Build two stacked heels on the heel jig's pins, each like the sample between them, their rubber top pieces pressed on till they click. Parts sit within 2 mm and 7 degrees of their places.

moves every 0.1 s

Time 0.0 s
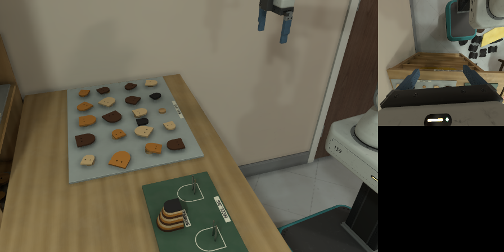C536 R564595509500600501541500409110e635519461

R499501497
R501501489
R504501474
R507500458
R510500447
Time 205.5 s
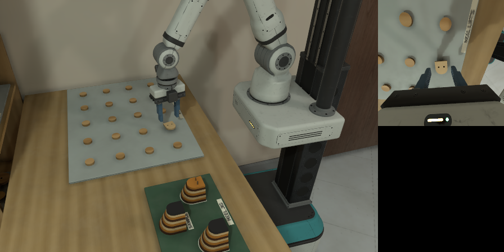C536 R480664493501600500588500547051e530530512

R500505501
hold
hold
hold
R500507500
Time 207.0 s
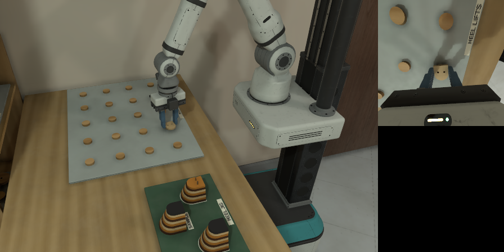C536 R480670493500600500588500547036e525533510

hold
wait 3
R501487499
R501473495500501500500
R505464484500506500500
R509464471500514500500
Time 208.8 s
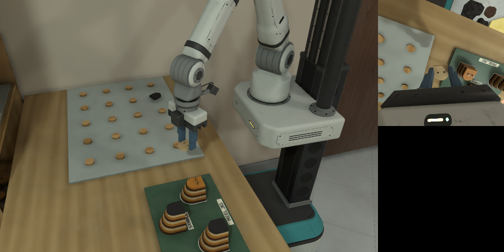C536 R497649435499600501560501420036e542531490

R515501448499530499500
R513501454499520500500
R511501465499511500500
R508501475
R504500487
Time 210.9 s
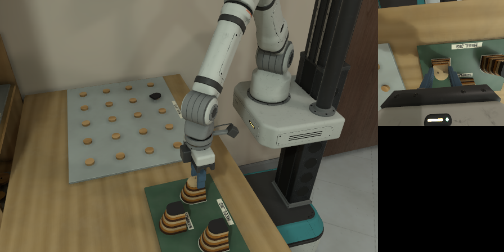C536 R504659412500600501531501405036e540542473

R500500500500500499514
R500500500500500499512
R500500500500500500500
hold
hold
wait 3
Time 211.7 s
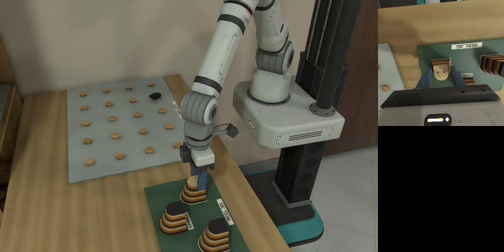C536 R504659412500600501531501405048e540542473

R500488500
R499475503
R495471518
R489477536500502500505
R483487550500508500500
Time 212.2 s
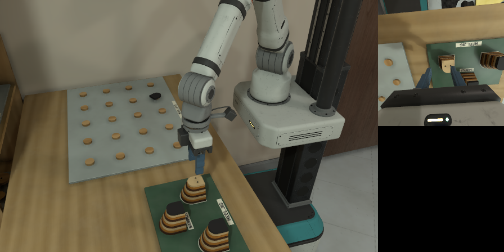C536 R502649419500600500530500405048e542536481

R481495557500516500500
R481500560500527500496
R481501560501535500500
R481501558501540500500
R481502556501542500500
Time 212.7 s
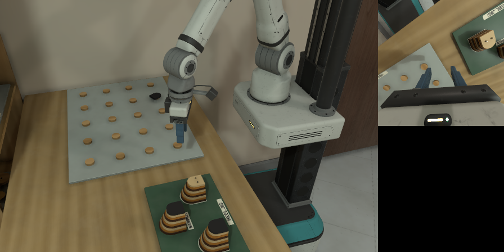C536 R491649450500600500479500402049e541529498

R482502557501542500500
R482501557501542501500
R482501556501543501500
R481502556500543500500
R481502556500542500500
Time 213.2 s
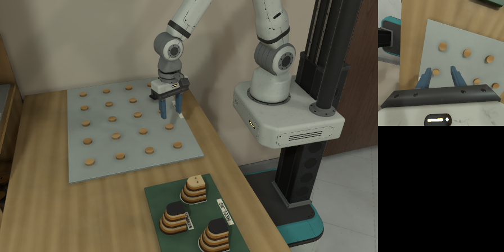C536 R482650480500600499416500446049e540526511

R481501557501542500500
R482501557501542500500
R481502557501543500500
R481504557501543500500
R481505557501542500500
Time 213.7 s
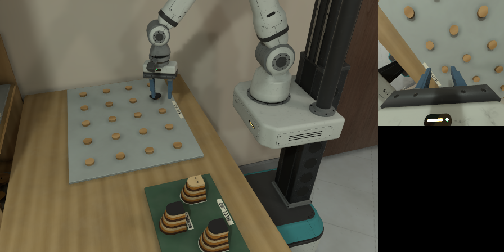C536 R472651510501600499402501521049e536526522

R481508558501539500500
R481512558501534501500
R483518552501525501500
R486522542501515500500
R491523527501507500500
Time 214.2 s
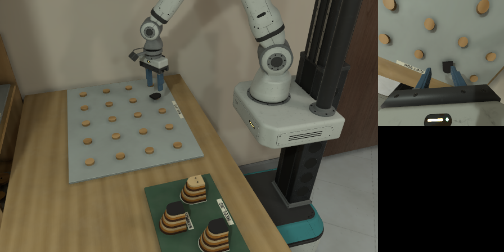C536 R464658538500600499427501568049e525531532

R495521514
R498513505
hold
hold
hold
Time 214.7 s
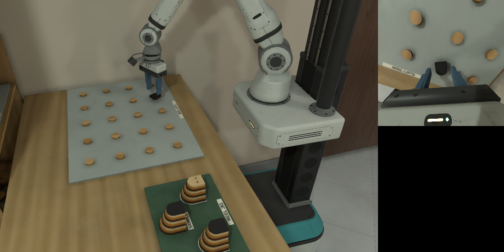C536 R462664542500600500428500570049e520534534

R500500500500501500500
hold
hold
R500508500
R500515501
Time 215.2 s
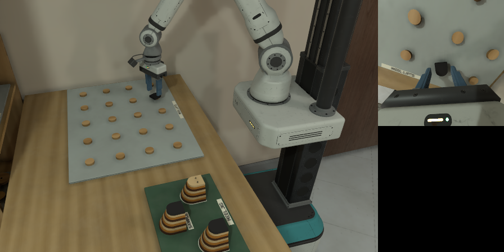C536 R462666542500600500429500570049e519535535

R500516501
R500511500
R500505500
hold
hold
R501500500500500500475
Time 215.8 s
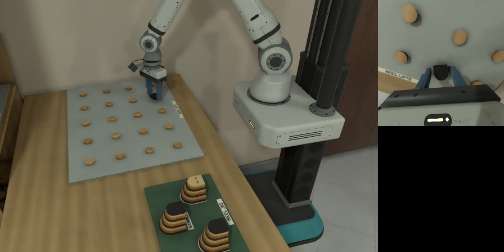C536 R462670542500600500429500570049e516537535

hold
R500500500
hold
hold
hold
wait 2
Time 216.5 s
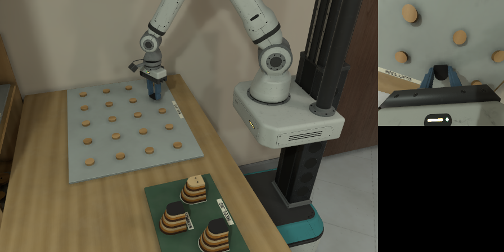C536 R462670542500600500429500570034e516537535

R501486499
R502471494500499500500
R506462480500495500500
R511463465500489500500
R515471451500479500500
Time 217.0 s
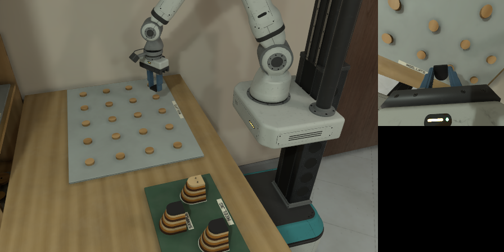C536 R466655531500600500421499561034e527530530

R518479443500470500500
R519487439500463499500
R520492439499458499500
R520496439499456499500
R520499438499456500500
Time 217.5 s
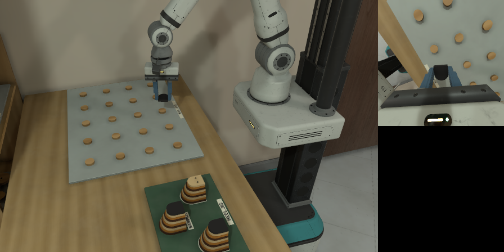C536 R476649499500600501400500493034e538526519

R519500438499456500500
R519500438499456500500
R520500438499456499500
R520501438500456499500
R519501438500456500500
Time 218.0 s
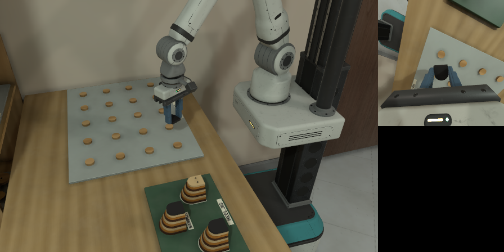C536 R486649467500600501436501423034e541527506

R520501439499456500500
R520501439499456499500
R520501438499456499500
R519501436499459500500
R520501437499464500500
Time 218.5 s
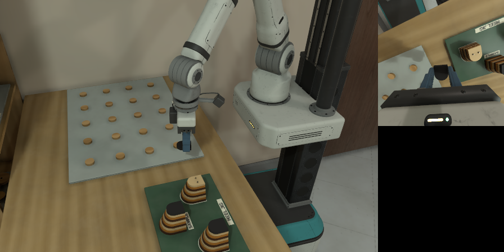C536 R497649434499600500509500400034e542531491

R519501442500474500500
R516501449500484500500
R512501460499492499500
R509501472499497499500
R505500486499499500500
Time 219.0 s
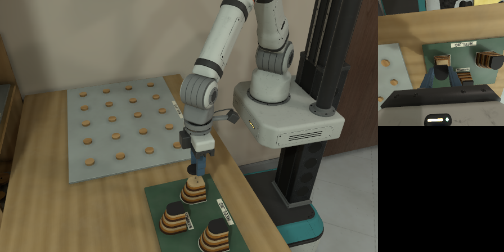C536 R504650412500600500530500405034e542538478

hold
hold
R499500500
hold
hold
hold
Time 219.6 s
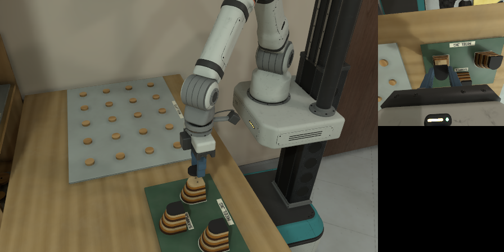C536 R504650412500600500530500405034e543538477

R500506500501500499500
R500512500
R500514499
R501513500
R501510500
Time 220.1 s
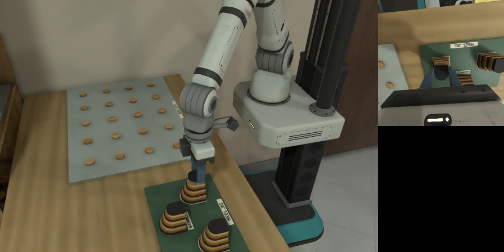C536 R504655412501600501530500405034e541540474

R500508500
R500507501
R500507501
R500506500
R500506501
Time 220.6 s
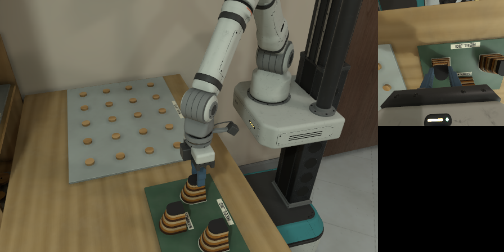C536 R504658412500600501530500405034e540541473

R500507501
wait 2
R500504501
R500501501
R500500501
R500498501
hold
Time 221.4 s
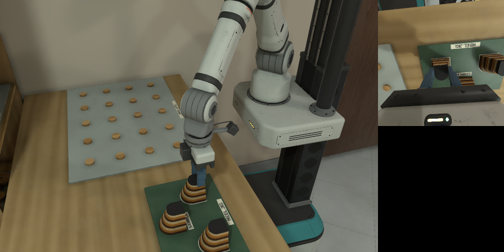C536 R504658412501600500530500405034e540541473

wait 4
R500499501
R500500501500500500514
R500500501500500500512
hold
hold
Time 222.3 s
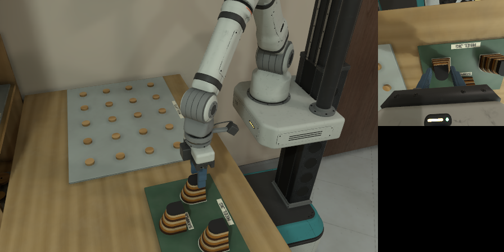C536 R504658412501600500530500405046e540541473

hold
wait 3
R500479500500500500540
R501458501500500500540
R505444509500500500540
R509443516500500500539
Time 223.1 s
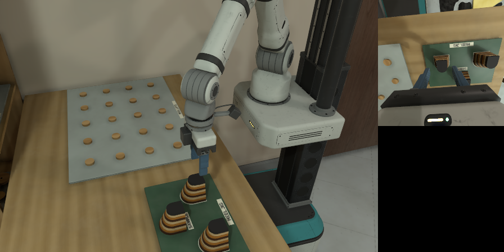C536 R505643413500600500530500405060e544535480

R511452519
R511466518500500500500
R507483511
hold
hold
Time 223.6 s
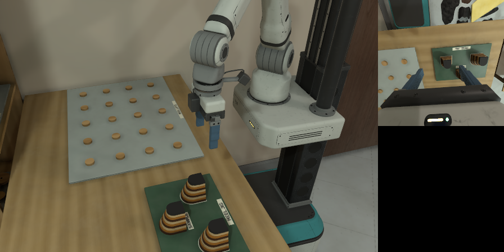C536 R509628421500600500530500405090e551528491

R500500500
hold
hold
hold
hold
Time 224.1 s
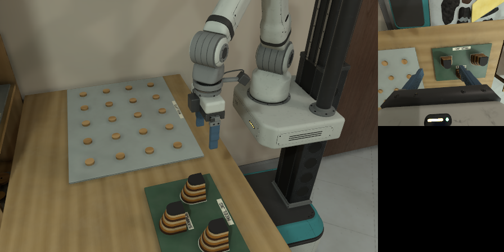C536 R509628420500600500530500405090e551528491

hold
hold
hold
hold
hold
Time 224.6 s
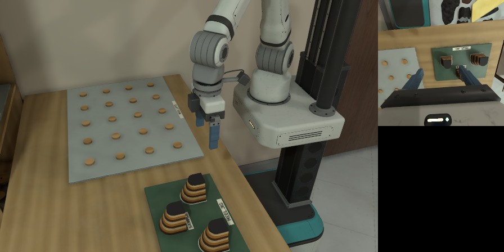C536 R509628420500600500530500405090e551528491

done
